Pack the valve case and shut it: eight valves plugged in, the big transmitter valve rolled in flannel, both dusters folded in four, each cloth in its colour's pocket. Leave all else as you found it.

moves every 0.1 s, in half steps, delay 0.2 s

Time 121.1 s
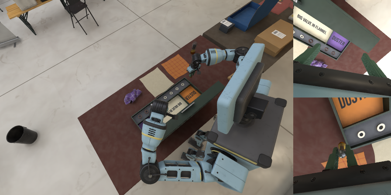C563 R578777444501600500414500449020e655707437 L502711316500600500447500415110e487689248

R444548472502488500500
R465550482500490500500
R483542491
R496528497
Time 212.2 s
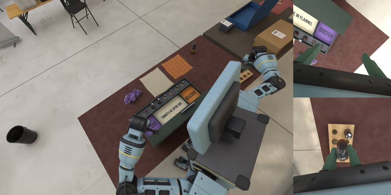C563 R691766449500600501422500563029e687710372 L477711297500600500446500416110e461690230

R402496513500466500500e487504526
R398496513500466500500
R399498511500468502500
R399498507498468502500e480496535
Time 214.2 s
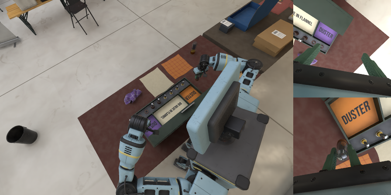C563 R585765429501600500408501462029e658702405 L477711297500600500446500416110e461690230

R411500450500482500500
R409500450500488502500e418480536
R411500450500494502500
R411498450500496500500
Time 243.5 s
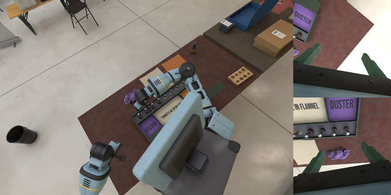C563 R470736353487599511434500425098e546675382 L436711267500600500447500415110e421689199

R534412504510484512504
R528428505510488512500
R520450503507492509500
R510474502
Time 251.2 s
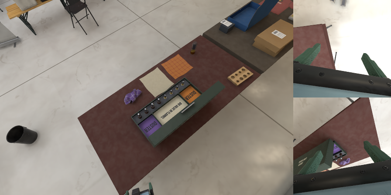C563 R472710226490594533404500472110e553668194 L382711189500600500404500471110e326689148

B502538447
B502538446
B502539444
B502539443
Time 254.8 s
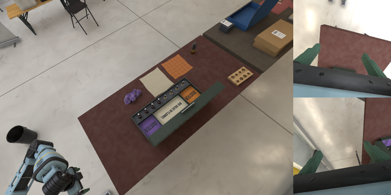C563 R462710165527594521438500579110e462668078 L394711235500600500438500578110e336690272

B500501500
B500504499
B500506500
B500508500
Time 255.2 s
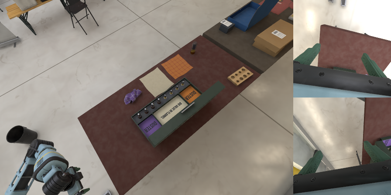C563 R462710165527594521439500579110e461668078 L395711235500600500438500579110e336690273

B500510500
B500511500
B500513500
B500514500
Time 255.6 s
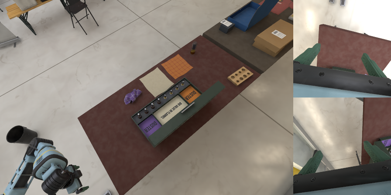C563 R460710167527594521439500579110e459668080 L392711238500600500438500579110e334690275

B500516500
B500518500
B500520500
B500521500
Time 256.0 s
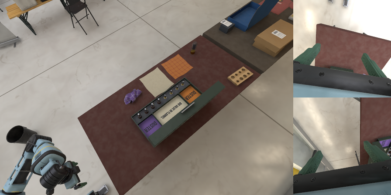C563 R456710172527594521439500579110e456668085 L389711243500600500438500579110e330690280

B500522500
B500524500
B500525500
B500527500
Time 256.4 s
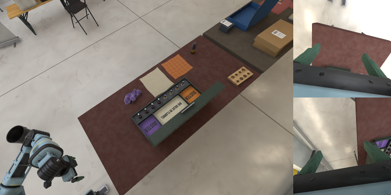C563 R450710179527594521439500579110e450668092 L383711250500600500438500579110e325690287

B500528500
B500530500
B500531500
B500532500
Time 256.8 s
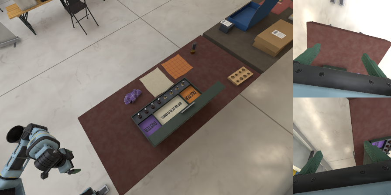C563 R443710188527594521439500579110e443668102 L376711259500600500438500579110e317690296

B500533501
B500534501
B500535500
B500536500
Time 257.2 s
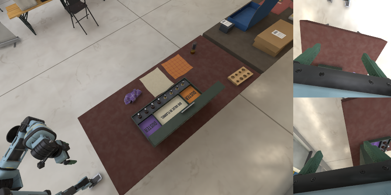C563 R435710199527594521439500579110e434668113 L367711270500600500438500579110e309690307

B500537500
B500537500
B500538500
B500539500
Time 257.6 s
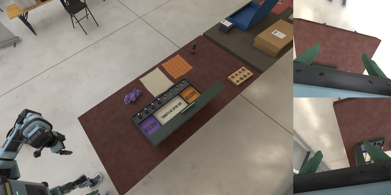C563 R425710212527594521439500579110e425668125 L358711282500600500438500579110e299690320

B500540500
B500540500
B500540500
B500541500
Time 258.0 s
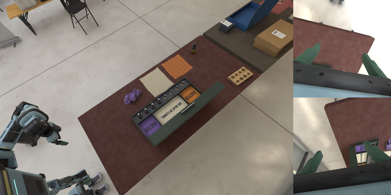C563 R415710225527594521439500579110e414668138 L347711296500600500438500579110e289690333

B500541500
B500541500
B500541501
B500541501
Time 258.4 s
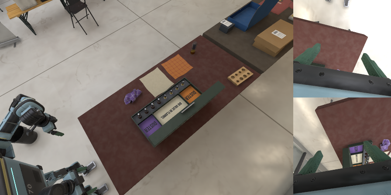C563 R404710239527594521439500579110e404668152 L336711310500600500438500579110e278690347

B500541500
B500541500
B500540500
B500540500
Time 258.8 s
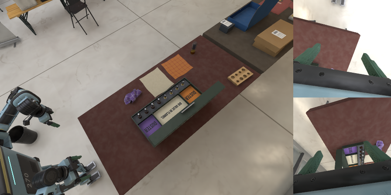C563 R393710253527594521439500579110e393668167 L325711324500600500438500579110e266690361

B500540500
B500540500
B500539500
B500538500
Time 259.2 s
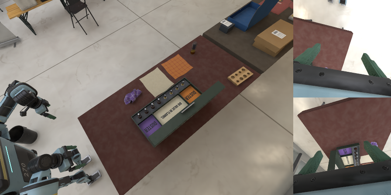C563 R382710267527594521439500579110e382668180 L314711338500600500438500579110e256690375

B500537500
B500536500
B500536500
B500535500
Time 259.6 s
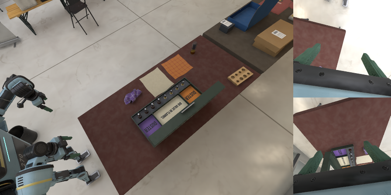C563 R370710282527594521439500579110e369668196 L303711352500600500438500579110e243690391

B500534500
B500532501
B500531501
B500530500
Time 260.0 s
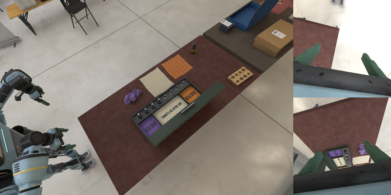C563 R361710294527594521439500579110e360668208 L293711364500600500438500579110e234690402

B500529500
B500528500
B500526500
B500524500
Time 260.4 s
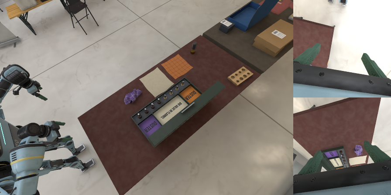C563 R353710304527594521438500579110e352668218 L285711375500600500438500578110e226690413

B500523500
B500522500
B500521500
B500519500
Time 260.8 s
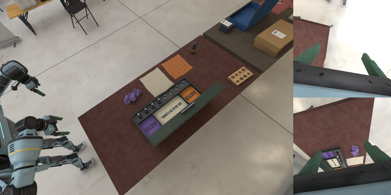C563 R347710311527594521438500579110e347668224 L280711382500600500438500578110e221690419

B500517500
B500515500
B500513500
B500512500
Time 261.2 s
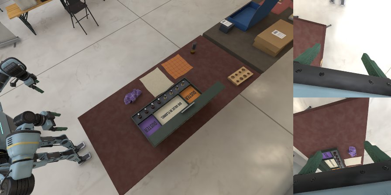C563 R342710318527594521438500579110e342668231 L274711389500600500438500578110e216690425

B500511500
B500509500
B500506500
B500504500
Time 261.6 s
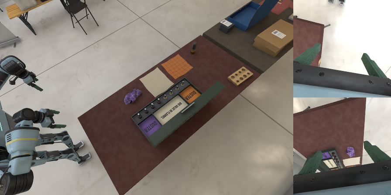C563 R339710322527594521438500579110e339668235 L271711393500600500438500578110e212690429

B500503500
hold
B500501499
B500503496
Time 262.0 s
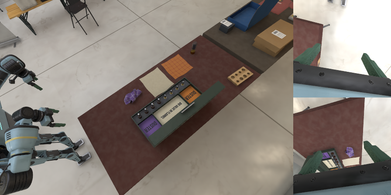C563 R337710324527594521439500579110e337668237 L270711394500600500438500578110e211690431

B500506492
B500508488
B500510486
B500512483
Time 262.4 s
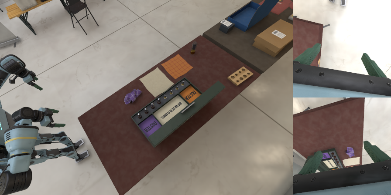C563 R337710323527594521439500580110e336668237 L270711394500600500439500579110e212690432

B500514479
B501516476
B501519474
B500521471
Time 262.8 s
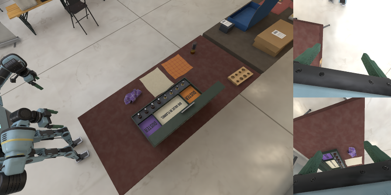C563 R335710321528594520444500583110e329668235 L272711396500600500443500582110e216690436

B500522468
B501524465
B501526463
B501528460
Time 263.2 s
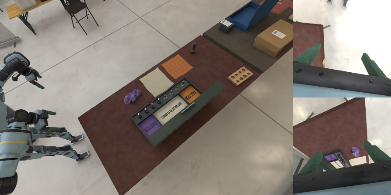C563 R331710318530594517451500587110e318668232 L275711398500600500451500587110e222690443

B501529458
B501531455
B502533453
B502534452
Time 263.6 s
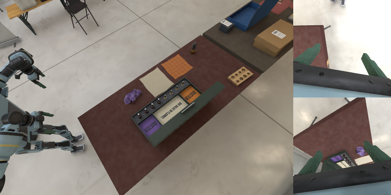C563 R326710314532594513462500592110e303668230 L280711400500600500461500592110e233690451

B502534451
B501536449
B501537447
B502537446
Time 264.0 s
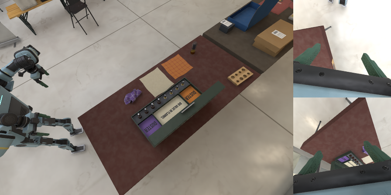C563 R319710311533594509476500597110e284668231 L286711402500600500475500597110e247690460

B502538445
B502539444
B502540443
B502540442
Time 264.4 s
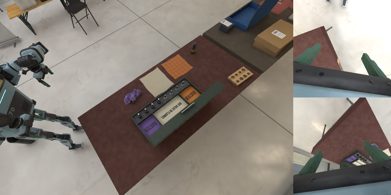C563 R310710308534594503492500600110e262668235 L292711403500600500491500600110e263689467

B502540443
B502540442
B503541441
B503541442
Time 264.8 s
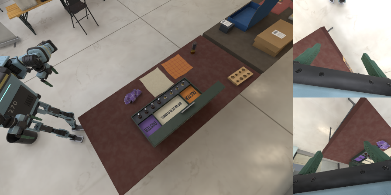C563 R300710306534594497509500600110e241668243 L299711404500600500509500600110e282689471

B502540443
B502539444
B502539444
B502539444
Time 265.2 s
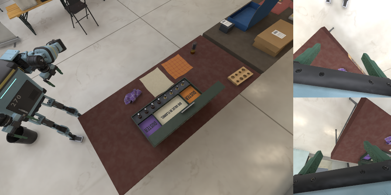C563 R291710307533594491527500596110e221668254 L307711403500600500526500597110e302690472

B501538446
B502537446
B502536448
B502535450
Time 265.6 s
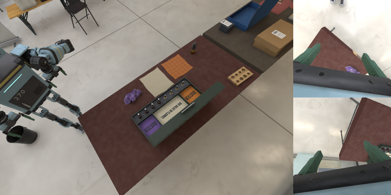C563 R282710308531594486542500591110e204668269 L314711400500600500542500591110e320690469

B501533453
B501532454
B501531455
B501529457
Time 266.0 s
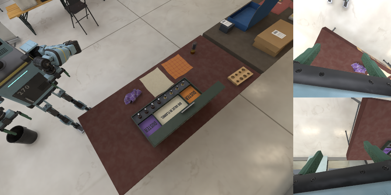C563 R274710311529594481556500583110e191668284 L320711397500600500555500583110e336690464

B501528460
B501526463
B501524466
B501522468
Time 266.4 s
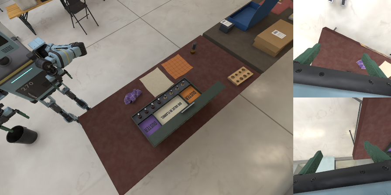C563 R267710314526594478566500575110e182668298 L324711394500600500566500575110e349690458

B501521470
B500519473
B500516477
B500514480
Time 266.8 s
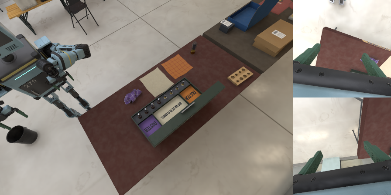C563 R263710317524594475573500568110e176668310 L327711391500600500573500569110e359690452

B500512483
B500510486
B500508489
B500505492
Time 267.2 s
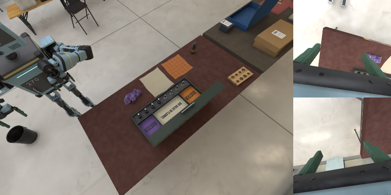C563 R260710320522594474577500563110e173668317 L329711389500600500577500564110e364690449

B500503495
hold
hold
hold
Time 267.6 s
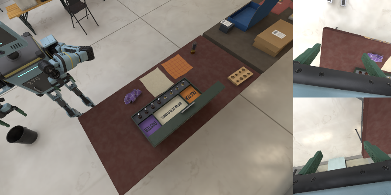C563 R259710321521594473579500561110e172668321 L330711388500600500579500562110e367690447

hold
B500501500
B501503500
B501505500
B501506500
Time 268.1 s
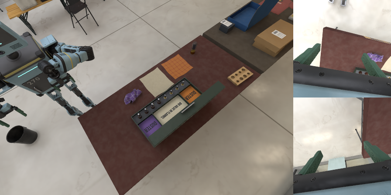C563 R259710321521594473579500561110e172668321 L330711388500600500579500562110e367690447

B501507500
B502509500
B503511500
B503513499
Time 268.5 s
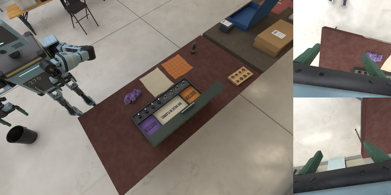C563 R262710322521594473579500561110e175668322 L332711389500600500579500562110e369690448

B503514499
B503515500
B503517500
B504519500
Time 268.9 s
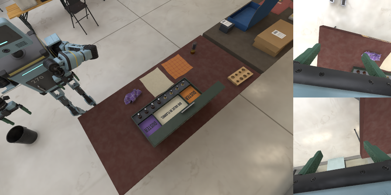C563 R268710325521594473579500561110e181668325 L338711392500600500579500562110e375690451

B504520500
B505521500
B505523500
B505524500
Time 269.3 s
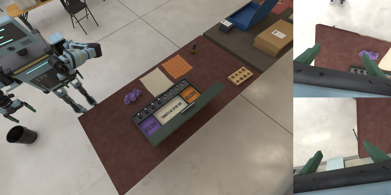C563 R275710328521594473579500561110e187668328 L345711396500600500579500562110e381689454

B505525500
B506527500
B506529500
B506529499
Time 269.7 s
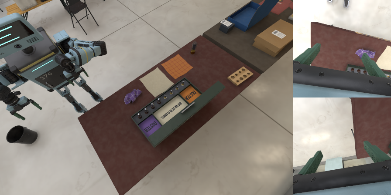C563 R286710334521594473579500561110e199668334 L356711401500600500579500562110e393690460

B507530499
B507531500
B507532500
B507534500
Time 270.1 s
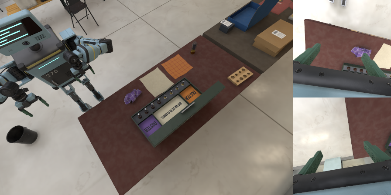C563 R296710339521594473579500561110e208668338 L367711406500600500579500562110e402690464

B507535500
B507535500
B508536500
B508537499
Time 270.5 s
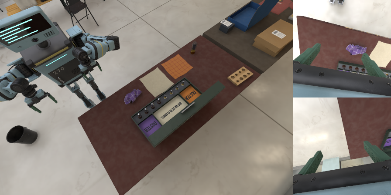C563 R310710345521594473579500561110e221668345 L380711413500600500579500562110e416690470

B508538499
B508538500
B508538500
B508539500
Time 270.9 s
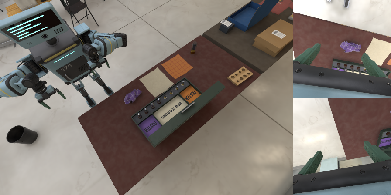C563 R324710353521594473579500561110e236668352 L395711420500600500579500561110e431690477

B508540500
B509540500
B509540499
B509541499
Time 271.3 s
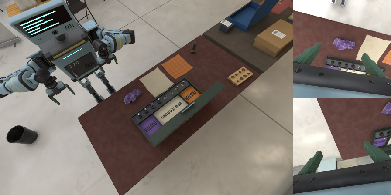C563 R342710361521594473579500561110e255668362 L413711428500600500579500562110e450690487

B509541500
B509541500
B508541500
B508541499
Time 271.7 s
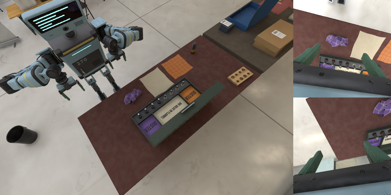C563 R356710368521594473579500561110e267668368 L427711435500600500579500561110e463690493

B509541500
B509541500
B509541500
B508540499
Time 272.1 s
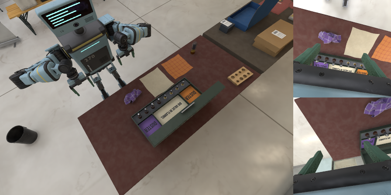C563 R373710376521594473579500561110e284668376 L444711443500600500579500561110e479690501

B508540499
B508540500
B509540500
B509539500
